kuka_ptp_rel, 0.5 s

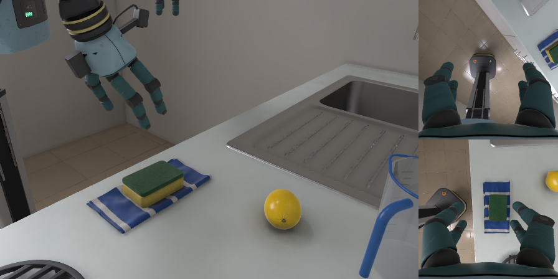R joints 63 103 -60 111 -70 71 -125, 416 -425 161, 29 28 -91, 68 -73 0, 82, tips 18 -49 131, 19 49 131, -19 49 131, -19 -49 131. L joints 118 -8 -96 55 -62 98 -27, 467 -86 284, 0 0 -100, 0 -100 0, 112, tips 19 66 131, 19 -66 131, -19 -66 131, -19 66 131. Torso joints 738. Camera 490 -929 359, 10 88 -46, 100 -9 4

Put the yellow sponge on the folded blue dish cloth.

END
